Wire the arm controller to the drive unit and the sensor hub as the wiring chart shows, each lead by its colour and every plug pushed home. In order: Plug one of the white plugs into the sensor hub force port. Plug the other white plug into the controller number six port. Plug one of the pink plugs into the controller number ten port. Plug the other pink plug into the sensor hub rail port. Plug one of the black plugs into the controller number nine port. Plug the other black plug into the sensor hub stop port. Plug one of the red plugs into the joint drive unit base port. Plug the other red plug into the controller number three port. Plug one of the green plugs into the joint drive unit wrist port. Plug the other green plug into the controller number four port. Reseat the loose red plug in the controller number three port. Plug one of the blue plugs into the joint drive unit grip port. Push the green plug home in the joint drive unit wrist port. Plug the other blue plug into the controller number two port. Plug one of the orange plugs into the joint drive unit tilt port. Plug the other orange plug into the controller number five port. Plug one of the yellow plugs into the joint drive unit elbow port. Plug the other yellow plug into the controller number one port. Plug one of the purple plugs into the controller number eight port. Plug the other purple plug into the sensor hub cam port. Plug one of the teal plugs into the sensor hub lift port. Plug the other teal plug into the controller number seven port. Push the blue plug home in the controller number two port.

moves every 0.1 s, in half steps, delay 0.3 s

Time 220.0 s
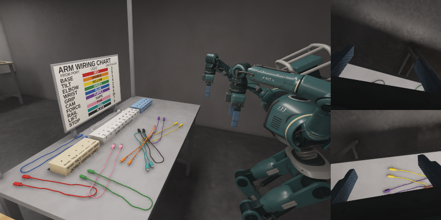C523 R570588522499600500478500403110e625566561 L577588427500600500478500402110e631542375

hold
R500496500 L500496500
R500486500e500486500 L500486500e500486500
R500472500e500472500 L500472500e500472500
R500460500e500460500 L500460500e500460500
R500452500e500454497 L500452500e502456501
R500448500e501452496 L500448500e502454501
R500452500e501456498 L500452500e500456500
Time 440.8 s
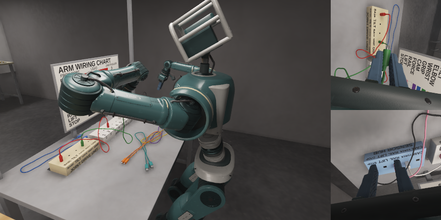C523 R490605604466593512467500406030e574563563 L438576424432573505433436538013e450533353

L513504607542466497500e501486600
L506534609544468498500
L499558612544468498500
L495572614544468495500
L492578611544468495500
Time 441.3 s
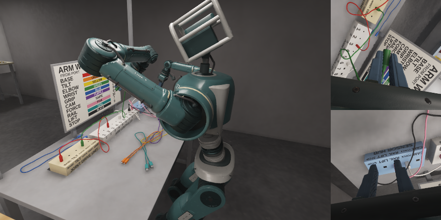C523 R490605604466593512467500406030e574563563 L445561451431572510428432490013e453518380

L490582607544468495500e501556593
L484586592544468495500
L474592578545470493500
L461600563545470493500e486594539
L451606549543470492500e485596526
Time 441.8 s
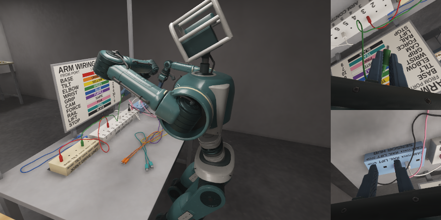C523 R490605604466593512467500406030e574563563 L445580483430569516437450441013e452529407

L447608541540472493500e490592520
L447606535538474493500e495588516
L449596529529480494500e499580512
Re502500501 L452582524521486495500e503564510
L461564516514492498500e504546505
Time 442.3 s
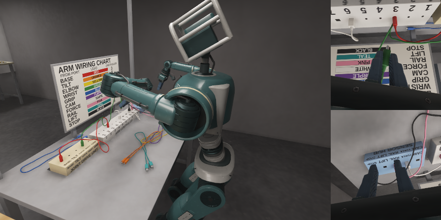C523 R490605604466593512467500406030e574563563 L437603498429567522454479414013e450551418

L471546509508496499500
L483526502504498501500
hold
L498502499500500500500
hold
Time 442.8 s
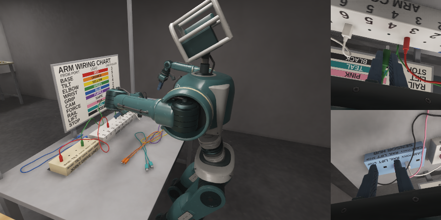C523 R490605604466593512467500406030e574563563 L424625506428565525467500406013e451566421

hold
hold
L493510502
L488520503
L484528505
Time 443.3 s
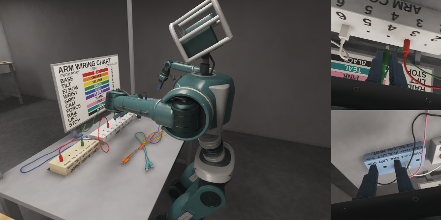C523 R490605604466593512467500406030e574563563 L424626505428565525468501405013e451567421

L481528506
L479522505
L482512504
L488508503498500499500
L492506504
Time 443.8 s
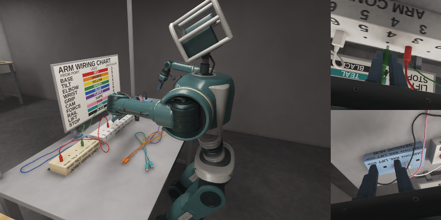C523 R490605604466593512467500406030e574563563 L420631507428565525468501405013e452570422

L498508503500500500500
L502510501
L498510499
L494510501
L494512501
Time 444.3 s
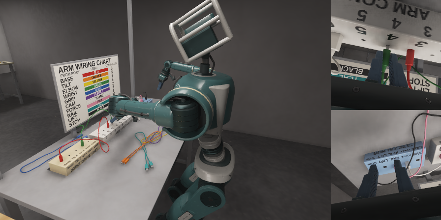C523 R490605604466593512467500406030e574563563 L417634508428565525468501405013e453573423

L497516500
L497518500
L497522500
L497524500e505504504
L497520500
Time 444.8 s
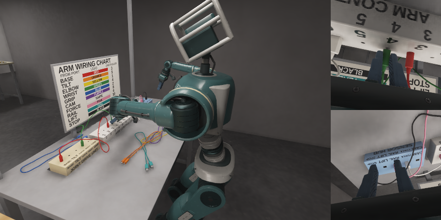C523 R490605604466593512467500406030e574563563 L417635508428565525468501405013e454574424

hold
hold
hold
hold
L499502502500500500500
hold
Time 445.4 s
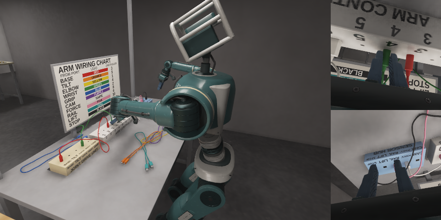C523 R490605604466593512467500406030e574562563 L417636508427564525468501405013e454574424

hold
hold
L500500500500500500500
hold
hold
hold
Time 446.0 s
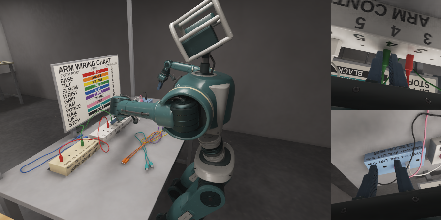C523 R490605604466593512467500406030e574563563 L418636508427564525468500405013e454574424

L500500500500500500517
hold
hold
hold
hold
hold
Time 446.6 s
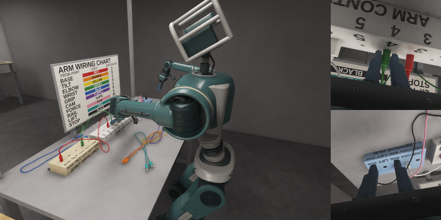C523 R490605604466593512467500406030e574562563 L418636508427564525468500405022e454574424

L503500500
L508498496498500496500
L517492490
L531476485497502498500
L540462480493506500500
L544452471483512502500
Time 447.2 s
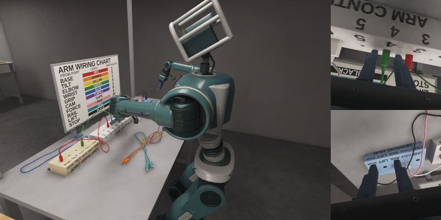C523 R490605604466593512467500406030e574562563 L419635507428565524468500405030e454573424

L535452459474518505500e483444480
L509460444461526509500
L476472428451532509494
L449482417446538509500
L430490410441540509500e478448436
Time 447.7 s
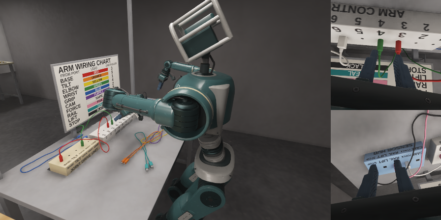C523 R490605604466593512467500406030e574563563 L428625499429566523458486410030e450564419

L420492406438542509500e482450437
L417494406440542508500e486454438
L417496406439544505500e491458438
L417496406439544505500e496462442
L419496405440544503500e493480435
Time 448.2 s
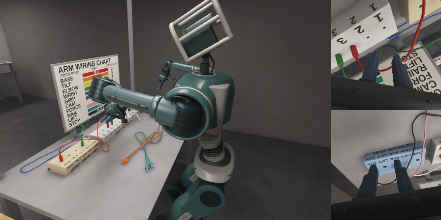C523 R490605604466593511467500406030e574563563 L414621479429569515437447443024e444551404

L420498403440544503500e489506427
L420502403440544500500e488522429
L420510406438544499500e492526437
L412510400438544499500e494526444
L406512398440546500500e497526450
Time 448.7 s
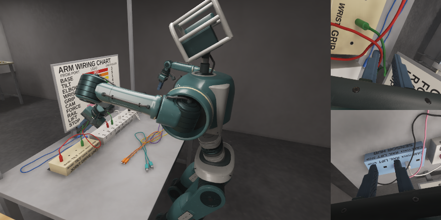C523 R490605604466593511467500406030e574563563 L391620453430572504429430512024e442544387

L405512400440546500500e497526463
L412522407441546496500e499532472
L418524412440546493500e498534483
L423526416445544494500e498534489
L435534430453538493500e497538500
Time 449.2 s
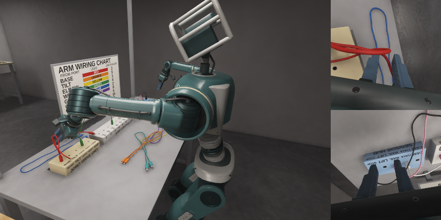C523 R490605604466593512467500406030e574563563 L368624428431572494446455571024e440551373

L451542449462530494500e497540510
L467542471471522496500
L478536483481516499500
L488518493491508498500
hold
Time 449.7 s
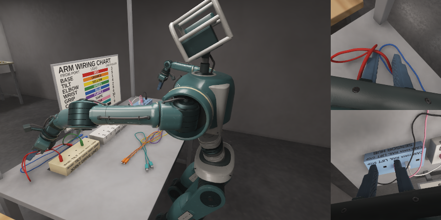C523 R490605604466593512467500406030e574563563 L351633410432572486473494596024e440561372

L500500500
hold
hold
hold
hold
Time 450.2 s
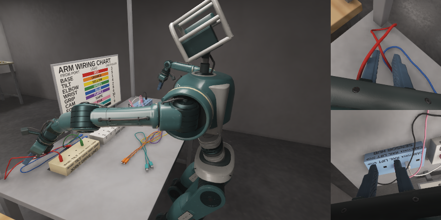C523 R490605604466593512467500406030e574563563 L349636409432572485478500598024e439564375

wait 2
L490520500
L481540499
L472556497500500503500
L468556496500500503500
L475546497
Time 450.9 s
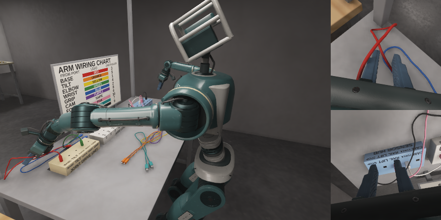C523 R490605604466593512467500406030e574563563 L349637409432572485478500597024e439566376

L484528498
L492512497
hold
hold
L498504499500500500490
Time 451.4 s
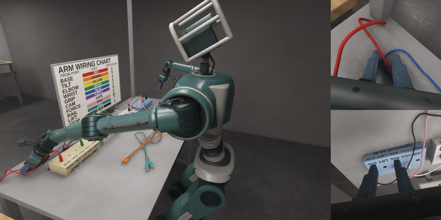C523 R490605604466593512467500406030e574563563 L342649408432572485478500597024e441579386

L498504499500500500490
L500504500500500500490
L500504500500500500493
L500504500500500500495
hold
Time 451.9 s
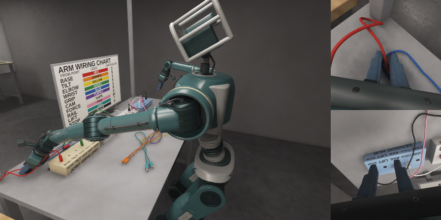C523 R490605604466593512467500406030e574563563 L342650408432571485478500597014e442580387

hold
hold
hold
hold
hold
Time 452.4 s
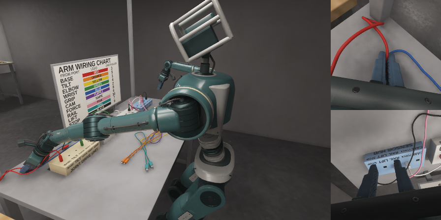C523 R490605604466593512467500406030e574563563 L342650408432571485478500597004e441580387

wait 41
L503488500
L509472502
L514448501
L520432500e490434453
L520414497e496422452
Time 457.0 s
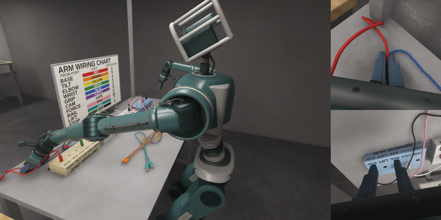C523 R490605604466593512467500406030e574563563 L343649408432572485478500597004e441579386

L520400497
L521388495
L524384495
L522380494
L522378494e518432466
